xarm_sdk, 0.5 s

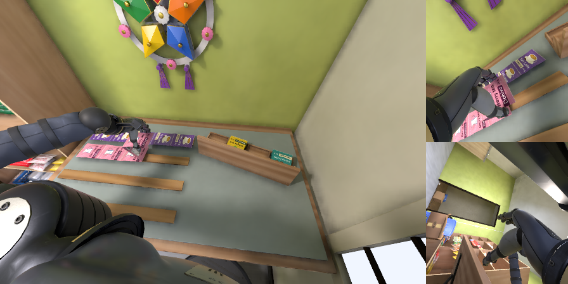R -10 203 -26, 7 100 -1, -94 7 33, 96, tips 15 -12 123, 21 106 124, 4 106 125, -13 107 122, -28 104 102. L 381 479 129, 2 -3 -100, -94 -33 -1, 78, tips 16 -3 125, 21 -96 126, 4 -96 125, -13 -96 122, -28 -92 108. Base. Head 26 49. Camera 120 34 603, 60 29 -75, 44 -90 0
right.set_servo_cartesian([-10.5, 203.4, -25.9, 91.0, 70.9, 176.8])
right.set_gripper_position(850)
right.move_thumb(15.0, -12.0, 123.1)
right.move_index(21.1, 105.7, 124.2)
right.move_middle(4.0, 106.2, 125.3)
right.move_ring(-12.5, 106.7, 121.6)
right.move_little(-28.2, 104.4, 102.2)
left.set_servo_cartesian([380.8, 478.9, 128.7, -179.5, -2.1, -70.7])
left.set_gripper_position(688)
left.move_thumb(15.6, -3.5, 124.5)
left.move_index(20.7, -96.2, 125.7)
left.move_middle(3.9, -96.2, 125.4)
left.move_ring(-12.8, -96.4, 121.6)
left.move_little(-27.5, -91.7, 108.3)
base.move(0.0, 0.0, 0.0)
head.move(25.8, 48.6)

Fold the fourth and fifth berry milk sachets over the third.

right.set_servo_cartesian([-10.1, 203.2, -25.8, 90.8, 70.9, 176.7])
right.move_thumb(14.9, -11.9, 123.1)
right.move_index(21.1, 105.6, 124.3)
right.move_middle(3.9, 106.2, 125.3)
right.move_ring(-12.6, 106.7, 121.6)
right.move_little(-28.2, 104.3, 102.2)
left.set_servo_cartesian([363.7, 528.6, 61.2, -179.4, -1.9, -70.7])
left.set_gripper_position(559)
left.move_thumb(16.2, -18.4, 124.2)
left.move_index(20.6, -88.5, 127.1)
left.move_middle(3.9, -93.0, 125.0)
left.move_ring(-12.7, -94.0, 121.8)
left.move_little(-28.0, -93.1, 107.8)
base.move(0.1, 0.0, 0.0)
